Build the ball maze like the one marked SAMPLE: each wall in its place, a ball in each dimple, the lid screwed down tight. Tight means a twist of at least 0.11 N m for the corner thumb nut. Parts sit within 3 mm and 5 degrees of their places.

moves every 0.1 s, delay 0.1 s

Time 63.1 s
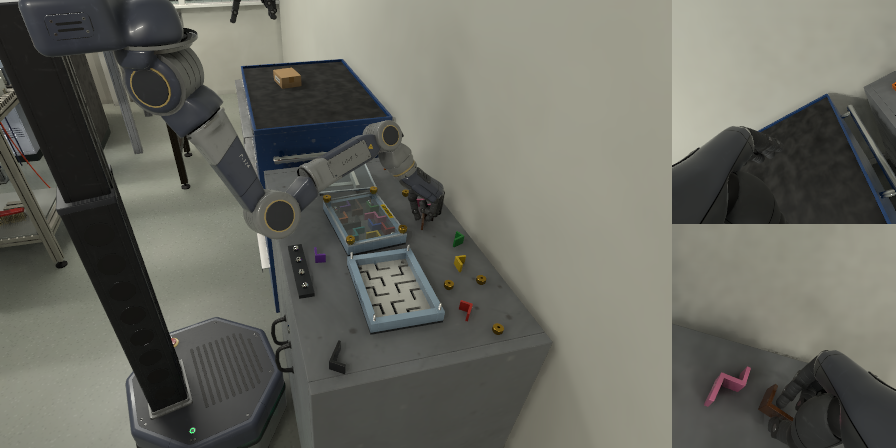C536 R553657464500600500598500480001t515535625i516559626m506544574r490540566l479539560e467624419 L441567580500600500410500456096t515512623i521394624m504394625r487393622l472396602e357559593

Rt500505499i501494499
Rt500502499i500497499
Rt501508497i501491497m500500499r500500499l500500499
Rt502514494i503486494m500500497r500500497l500500497
Rt502518493i503482492l501500497
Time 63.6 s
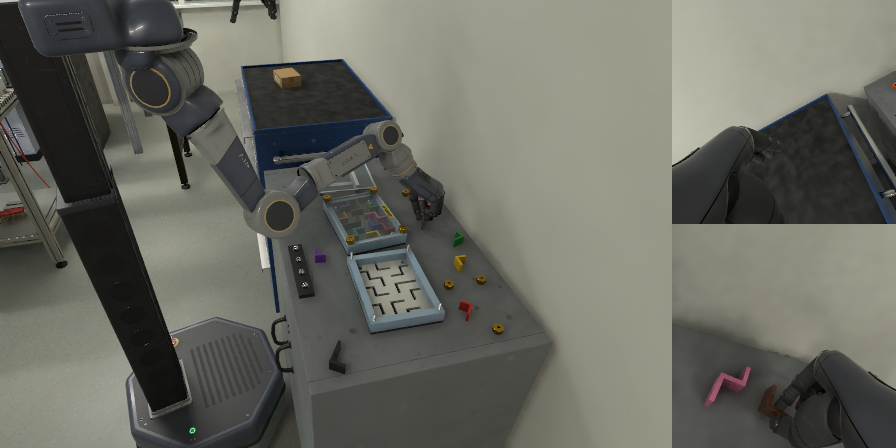C536 R553657464500600500598500480000t515538624i516555626m506544574r490540566l479539560e467624419 L441567580500600500410500456096t515512623i521394624m504394625r487393622l472396602e357559593

Rm500500497r500500497
Rm500500497r500500497l501501497
Ri503484493m500500497
Rm500500497r500500497l500500498
Rt503517494m500500497r500500497l500500498
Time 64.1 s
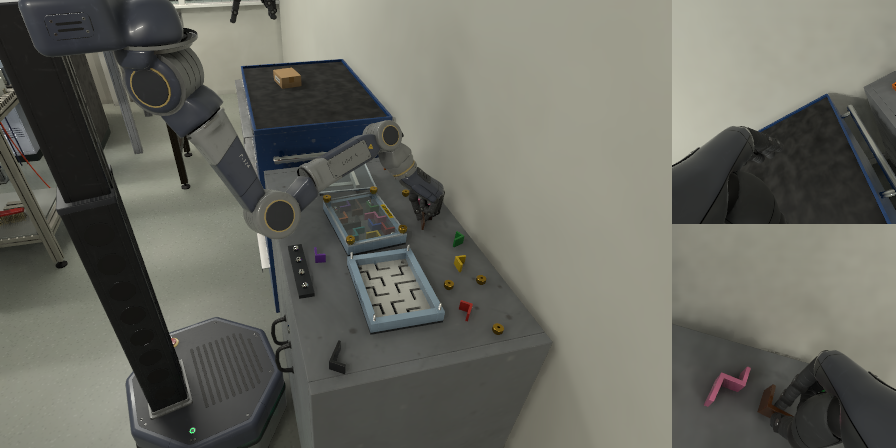C536 R553657464500600500598500480000t514539624i516554625m506544568r490540561l479540554e467624419 L441567580500600500410500456096t515512623i521394624m504394625r487393622l472396602e357559593

hold
R499496499m500500497r500501498l500501498
R499490499
R499486499
R499486499m500501498r500501499l500501499
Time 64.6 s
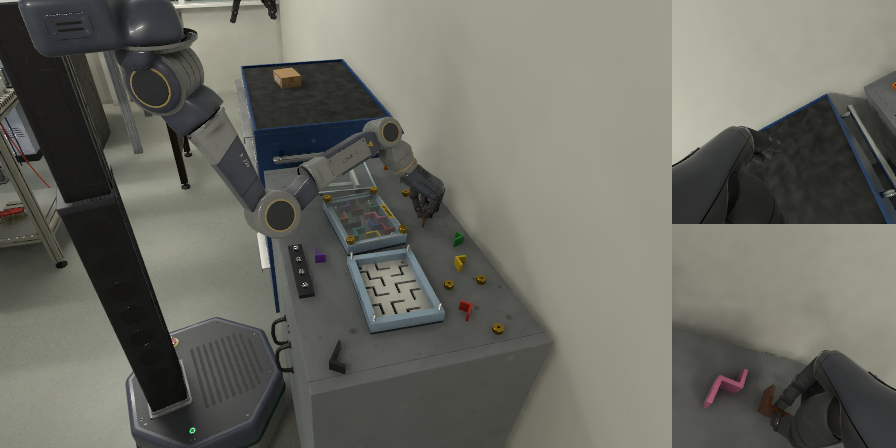C536 R553654464500600500598500480000t515540624i516554625m506544565r490541558l478541552e468623419 L441567580500600500410500456096t515512623i521394624m504394625r487393622l472396602e357559593

R498484496
R495479491e503497493
R492476487r499501499
R492475487
R490481480500498500500
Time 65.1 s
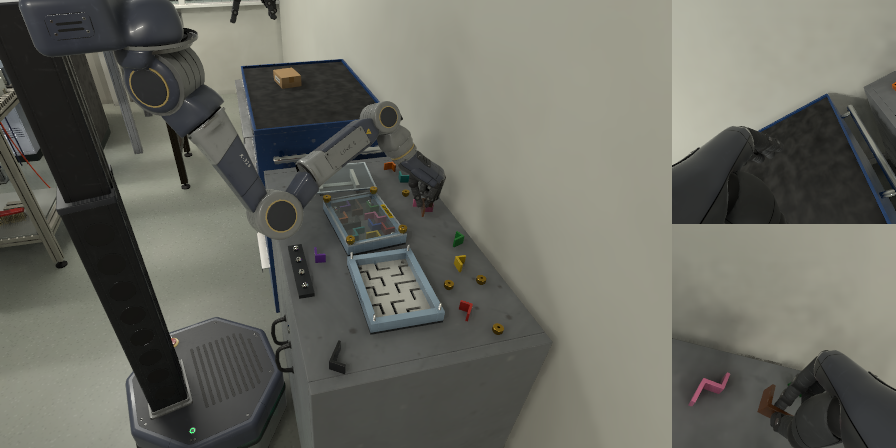C536 R550642459500600500598500480000t515540624i516554625m506545563r490542557l478542551e469622417 L441567580500600500410500456096t515512623i521394624m504394625r487393622l472396602e357559593

R488491466500495500500
R486498456500494499500
R484500453500494499500
R483500454499494499500
R484499456499494499500
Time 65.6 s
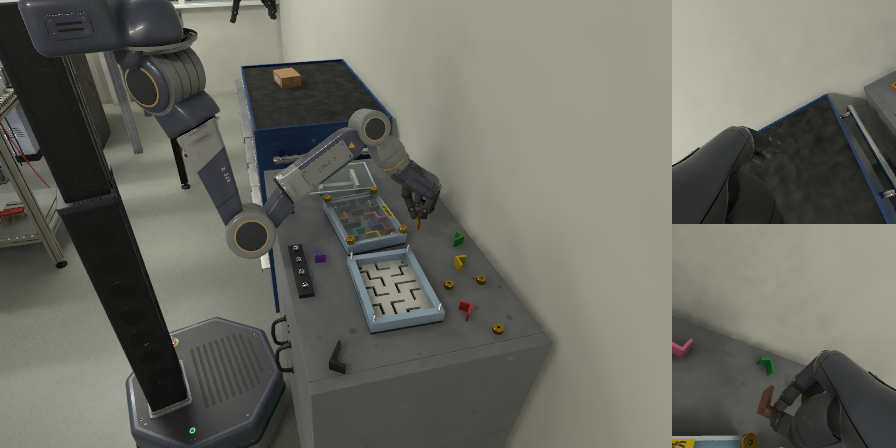C536 R544640440502600500599498490000t514539624i517554625m506545563r490542556l478542551e458627411 L441567580500600500410500456096t515512623i521394624m504394625r487393622l472396602e357559593

R485499456499493499500e474507493
R486499454499493499500e477505493
R485500453499494499500e479504496
R484499453500494499500
R484499454500494499500
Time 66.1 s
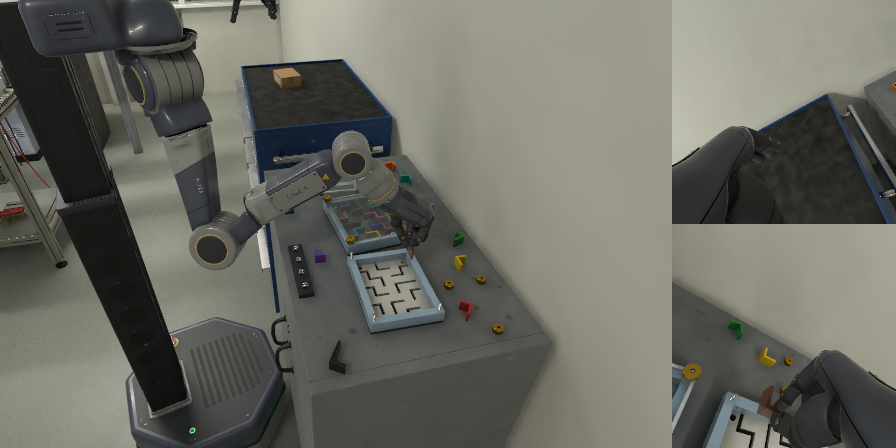C536 R536639415505600499600495502000t514539624i517554625m506545563r490542556l478542551e443631408 L441567580500600500410500456096t515512623i521394624m504394625r487393622l472396602e357559593

R484499454499494499500
R486503461499495499500
R490510472
R492515479
R492515481
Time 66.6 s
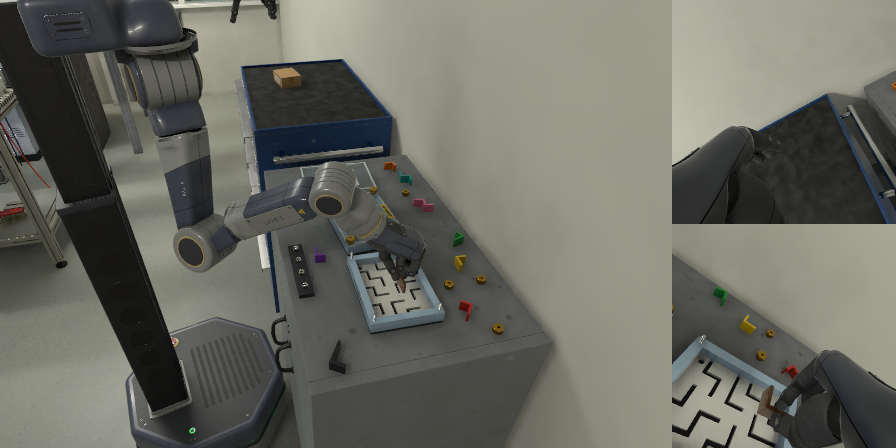C536 R528643394506600499599494510000t514539624i517554625m506545563r490542556l478542551e436632408 L441567580500600500410500456096t515512623i521394624m504394625r487393622l472396602e357559593

R494511486
R497505493t504517493r500501499
hold
R499500500
hold
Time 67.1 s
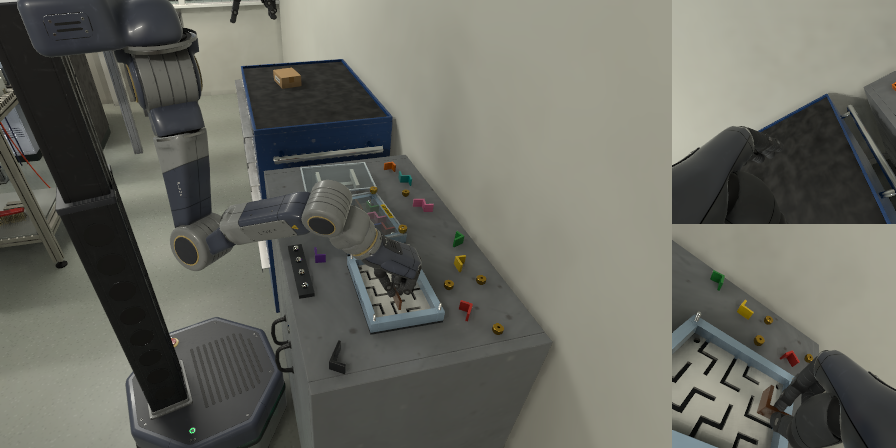C536 R527646390506600499599494510000t515539624i517554625m506545563r490543556l478542551e435633409 L441567580500600500410500456096t515512623i521394624m504394625r487393622l472396602e357559593

hold
R500504501503499499500
R500508502505499498500
R500510501504500499500
R500510500
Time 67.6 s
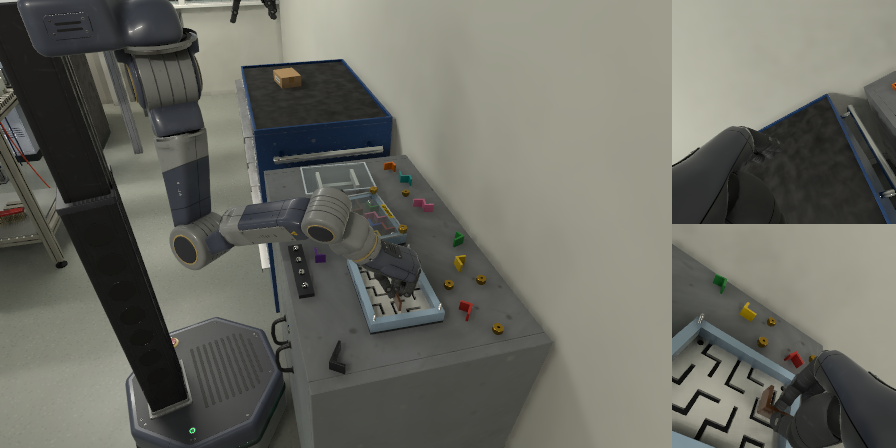C536 R527649391508600503599492510000t515539624i517554625m506545563r490543556l478542551e434633410 L441567580500600500410500456096t515512623i521394624m504394625r487393622l472396602e357559593

R499510499
R499509499
hold
hold
hold
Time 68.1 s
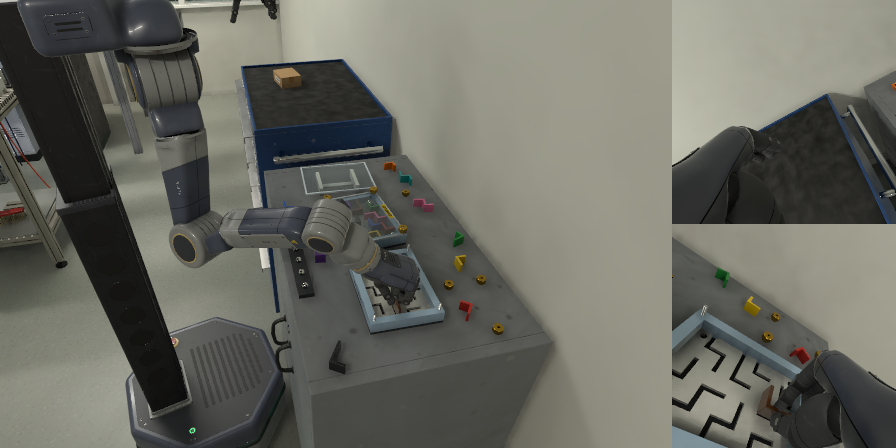C536 R527653391508600504599492510000t515539624i517554625m506545563r490543556l478542551e433633412 L441567580500600500410500456096t515512623i521394624m504394625r487393622l472396602e357559593

R499501499499500499500
R499502498
R499501498499500499500
hold
hold
R500501500
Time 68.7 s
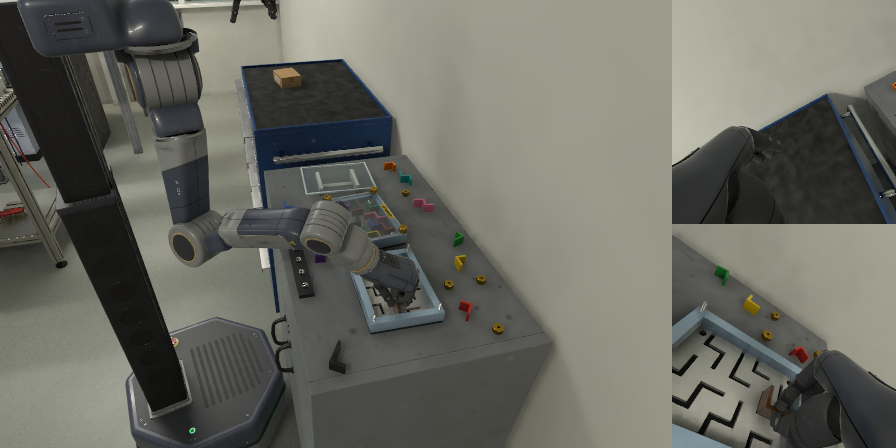C536 R527653391509600502599491510000t515539624i517554625m506545563r490543556l478542551e433634413 L441567580500600500410500456096t515512623i521394624m504394625r487393622l472396602e357559593

R500502500501500500500
hold
R499501499
hold
R499501500501500500500
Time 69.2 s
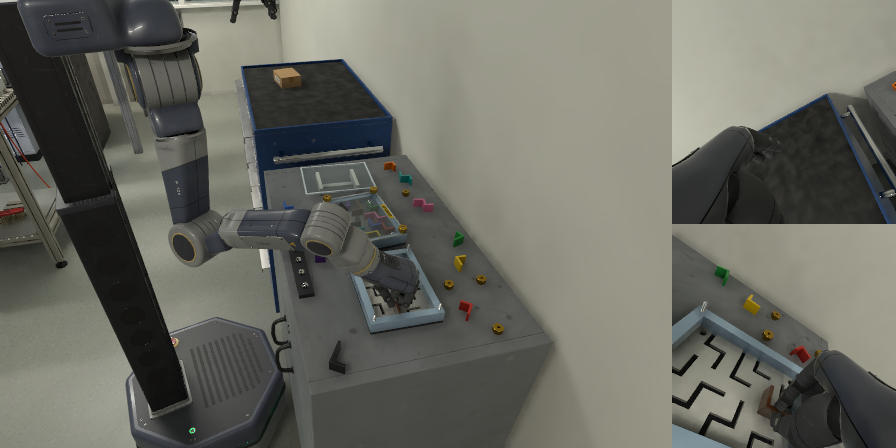C536 R527654391509600503599491510000t515539624i517553625m506545563r490543556l478542551e433634413 L441567580500600500410500456096t515512623i521394624m504394625r487393622l472396602e357559593

hold
hold
hold
Rt502509497i501492497
R500500499t499500500i500499500
Rt500498500i500501500
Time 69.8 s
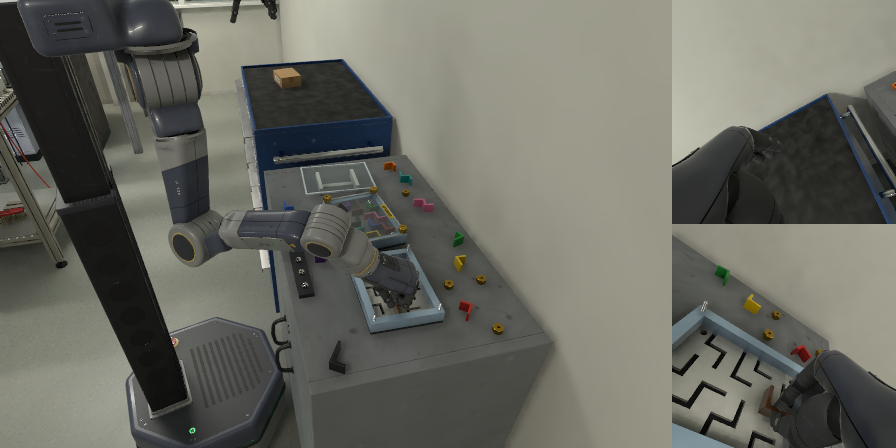C536 R527655391509600504599491510000t515539624i516554625m506545563r490543556l478542551e433634413 L441567580500600500410500456096t515512623i521394624m504394625r487393622l472396602e357559593

Rt500498500i500503500
Rt501498500
hold
hold
Ri500501500m500498503r500499504l501498502
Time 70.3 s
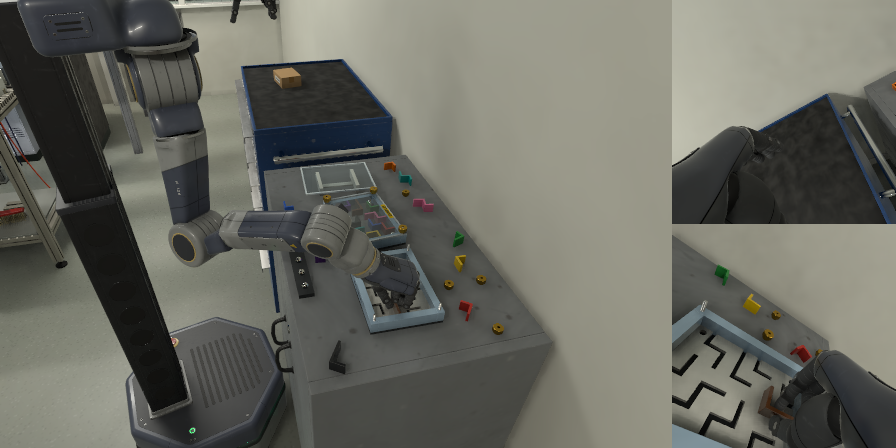C536 R528655391509600504599491510000t515536624i516557625m506545563r490543556l478542551e433634413 L441567580500600500410500456096t515512623i521394624m504394625r487393622l472396602e357559593

Ri500502500m500499504l501497503
Ri499502500m500499507r500497504l500498505
Rt500499500m500500506r500499505
Rm500500503r500499505l501500503
Rm500500502r500500504l501500502
